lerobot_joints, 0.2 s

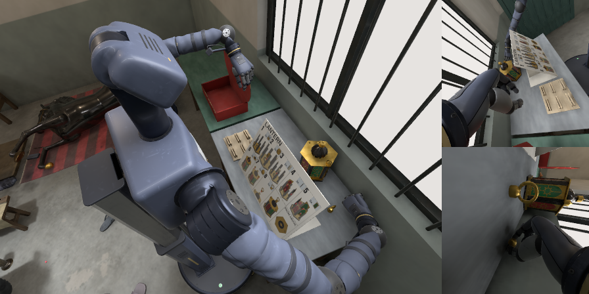R joints 28 41 -46 55 131 -37 -160, 619 -315 816, 79 3 -62, -4 100 0, 8, tips 17 31 124, 16 63 125, 6 44 69, -10 40 61, -20 39 55. L joints 83 71 -81 97 125 -75 -68, 470 296 1128, 0 -7 -100, -1 100 -7, 7, tips 16 -31 125, 16 -62 126, 7 -44 74, -10 -40 66, -21 -39 60. Torso joints 814. Base. Camera 52 -373 1733, 21 57 -79, 85 -51 -14
{"right_j1.pos": 28.5, "right_j2.pos": 41.0, "right_j3.pos": -45.5, "right_j4.pos": 55.5, "right_j5.pos": 131.1, "right_j6.pos": -36.7, "right_j7.pos": -159.8, "right_grip.pos": 8, "right_thumb_x.pos": 17.2, "right_thumb_y.pos": 31.0, "right_thumb_z.pos": 124.1, "right_index_x.pos": 15.5, "right_index_y.pos": 63.3, "right_index_z.pos": 125.3, "right_middle_x.pos": 6.4, "right_middle_y.pos": 44.0, "right_middle_z.pos": 68.7, "right_ring_x.pos": -9.6, "right_ring_y.pos": 39.9, "right_ring_z.pos": 60.6, "right_little_x.pos": -20.5, "right_little_y.pos": 39.3, "right_little_z.pos": 54.8, "left_j1.pos": 82.7, "left_j2.pos": 70.8, "left_j3.pos": -80.6, "left_j4.pos": 96.8, "left_j5.pos": 125.3, "left_j6.pos": -75.4, "left_j7.pos": -68.0, "left_grip.pos": 7, "left_thumb_x.pos": 15.5, "left_thumb_y.pos": -31.0, "left_thumb_z.pos": 124.6, "left_index_x.pos": 15.9, "left_index_y.pos": -61.9, "left_index_z.pos": 125.8, "left_middle_x.pos": 6.7, "left_middle_y.pos": -43.7, "left_middle_z.pos": 74.4, "left_ring_x.pos": -9.7, "left_ring_y.pos": -40.0, "left_ring_z.pos": 66.0, "left_little_x.pos": -21.5, "left_little_y.pos": -39.2, "left_little_z.pos": 59.5, "t1.pos": 813.6, "forward.pos": 0.0, "left.pos": 0.0, "turn_left.pos": 0.0}

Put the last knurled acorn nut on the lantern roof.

{"right_j1.pos": 28.0, "right_j2.pos": 41.8, "right_j3.pos": -45.6, "right_j4.pos": 57.0, "right_j5.pos": 130.9, "right_j6.pos": -36.1, "right_j7.pos": -159.2, "right_grip.pos": 0, "right_thumb_x.pos": 15.7, "right_thumb_y.pos": 40.9, "right_thumb_z.pos": 120.9, "right_index_x.pos": 17.1, "right_index_y.pos": 52.3, "right_index_z.pos": 122.2, "right_middle_x.pos": 6.4, "right_middle_y.pos": 44.0, "right_middle_z.pos": 65.7, "right_ring_x.pos": -9.6, "right_ring_y.pos": 40.9, "right_ring_z.pos": 57.6, "right_little_x.pos": -20.5, "right_little_y.pos": 39.3, "right_little_z.pos": 52.8, "left_j1.pos": 82.7, "left_j2.pos": 70.8, "left_j3.pos": -80.6, "left_j4.pos": 96.7, "left_j5.pos": 125.3, "left_j6.pos": -75.4, "left_j7.pos": -68.1, "left_grip.pos": 7, "left_thumb_x.pos": 15.7, "left_thumb_y.pos": -30.1, "left_thumb_z.pos": 124.7, "left_index_x.pos": 16.5, "left_index_y.pos": -62.7, "left_index_z.pos": 125.8, "left_middle_x.pos": 6.6, "left_middle_y.pos": -43.8, "left_middle_z.pos": 73.7, "left_ring_x.pos": -9.8, "left_ring_y.pos": -40.0, "left_ring_z.pos": 65.6, "left_little_x.pos": -20.9, "left_little_y.pos": -39.4, "left_little_z.pos": 58.9, "t1.pos": 813.6, "forward.pos": -0.1, "left.pos": 0.0, "turn_left.pos": 0.0}
